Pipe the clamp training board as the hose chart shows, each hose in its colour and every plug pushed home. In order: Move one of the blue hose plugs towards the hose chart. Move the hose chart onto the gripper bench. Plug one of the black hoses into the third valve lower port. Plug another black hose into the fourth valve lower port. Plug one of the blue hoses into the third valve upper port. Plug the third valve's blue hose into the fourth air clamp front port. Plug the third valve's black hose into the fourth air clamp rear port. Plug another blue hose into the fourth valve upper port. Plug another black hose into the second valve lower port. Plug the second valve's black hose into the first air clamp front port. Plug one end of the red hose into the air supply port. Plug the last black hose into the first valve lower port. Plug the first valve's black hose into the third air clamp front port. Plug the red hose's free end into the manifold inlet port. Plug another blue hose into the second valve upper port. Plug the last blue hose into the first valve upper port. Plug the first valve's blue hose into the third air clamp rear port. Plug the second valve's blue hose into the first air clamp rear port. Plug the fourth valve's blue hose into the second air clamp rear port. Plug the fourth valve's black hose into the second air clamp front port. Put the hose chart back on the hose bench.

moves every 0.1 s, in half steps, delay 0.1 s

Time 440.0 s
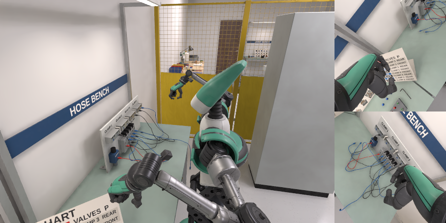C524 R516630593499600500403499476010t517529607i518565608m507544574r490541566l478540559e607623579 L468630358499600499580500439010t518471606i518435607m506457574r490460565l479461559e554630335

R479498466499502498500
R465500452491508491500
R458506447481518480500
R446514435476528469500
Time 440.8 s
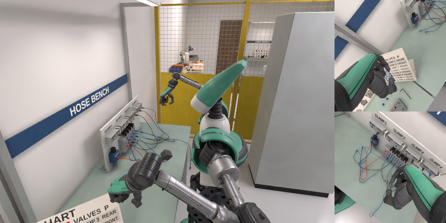C524 R498637567528593474405530506010t517529607i518565608m507544574r490541566l478540559e584619588 L468630358499600499580500439010t518471606i518435607m506457574r490460565l479461559e554630335

R426558398495544462500
R427562397503544465500
R430566398507542470500e370512490
R431568400513542476500
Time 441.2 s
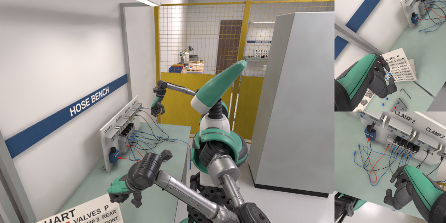C524 R484649545541584464421552533010t517529607i518565608m507544574r490541566l478540559e557623589 L468630358499600499580500439010t518471606i518435607m506457574r490460565l479461559e554629335

R433568404517542480500
R438574406522540485500
R441576407525540488500
R443582406527540496500e393516437
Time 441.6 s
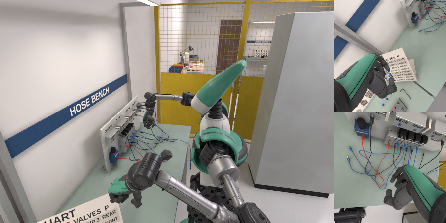C524 R471664526541584464441554560010t517529607i518565608m507544574r490541566l478540559e532626580 L468630358499600499580500439010t518471606i518435607m506457574r490460565l479461559e554629335

R444586405530538501500e396504424
R445588407531536509500e402502414
R446590408532536515500e411512405
R449596409532534524500e425528401
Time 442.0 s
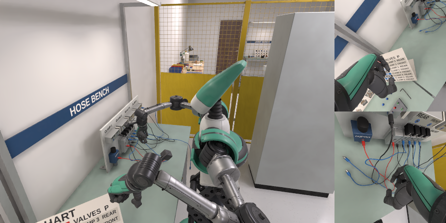C524 R459682507529592474459537583010t517529607i518565608m507544574r490541566l478540559e512628563 L468630358499600499580500439010t518471606i518435607m506457574r490460565l479461559e554630335

R453598414532532533500e436536396
R461598425528530544500e454542407
R470596439524526548500e469544419
R480590454516518546500
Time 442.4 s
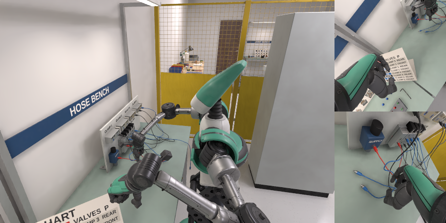C524 R449703492500600491472509595010t517529607i518565608m507544574r490541566l478540559e501636543 L468630358499600499580500439010t518471606i518435607m506457574r490460565l479461559e554629335

R486580467509512540500
R491566482504508527500
R496554493
R500532500
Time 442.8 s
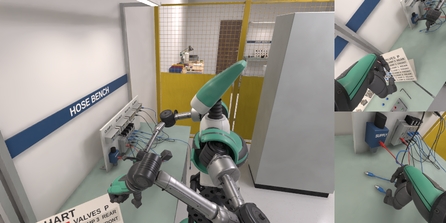C524 R446717487480598496477499597010t517529607i518565608m507544574r490541566l478540559e501644535 L468630358499600499580500439010t518471606i518435607m506457574r490460565l479461559e554630335

hold
hold
hold
hold
R494510496500510500500
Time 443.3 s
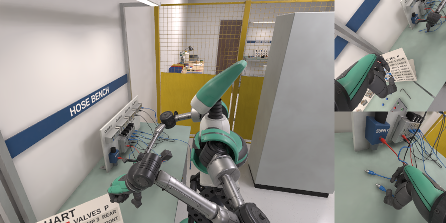C524 R447718487480598496477499597010t517529607i518565608m507544574r490541566l478540559e501645535 L468630358499600499580500439010t518471606i518435607m506457574r490460565l479461559e554630335

R486520494500518500500
R482528491498524501500
R483528493498524501500
R491528495
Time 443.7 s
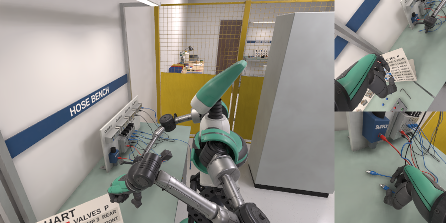C524 R443723486480598498491500600010t517529607i518565608m507544574r490541566l478540559e501649527 L468630358499600499580500439010t518471606i518435607m506457574r490460565l479461559e554630335

R496526497
R502518499501500502500
R502510499
hold
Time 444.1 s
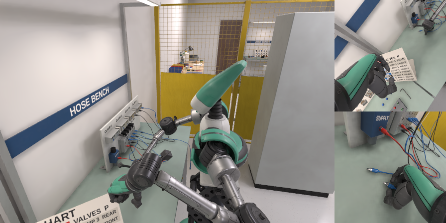C524 R443727485479598499494500600010t517529607i518565608m507544574r490541566l478540559e501651525 L468630358499600499580500439010t518471606i518435607m506457574r490460565l479461559e554630335

hold
Rt500503500i500497500
Rt500505500i500495500
Ri500495500
Ri501495500
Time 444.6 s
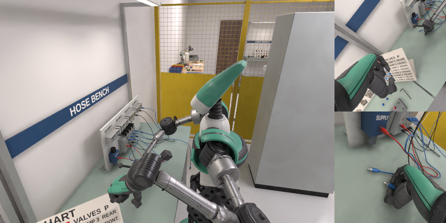C524 R443727485479598499493500600005t517532606i518562608m507544574r490541566l478540559e501651525 L468630358499600499580500439010t518471606i518435607m506457574r490460565l479461559e554630335

Ri501495500
R500492500t500501500i501495500
R500480500t500501498i500497498
R500462500t502510494i502491493m500500497r500500498l501500498
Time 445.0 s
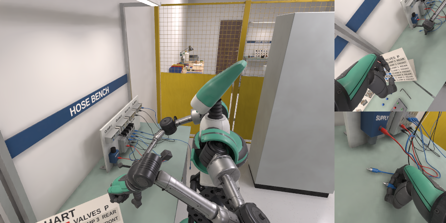C524 R443726485479598499493500600002t517533607i519558609m507544574r490541566l478540559e501651525 L468630358499600499580500439010t518471606i518435607m506457574r490460565l479461559e554630335

R500448500t502517490i503485489r500500497
R501436502t502518490i503484489m500500497l501500497
R501434502t502518490i503483489m500500497r500500497
R501456502m500500497r500500497l500500498
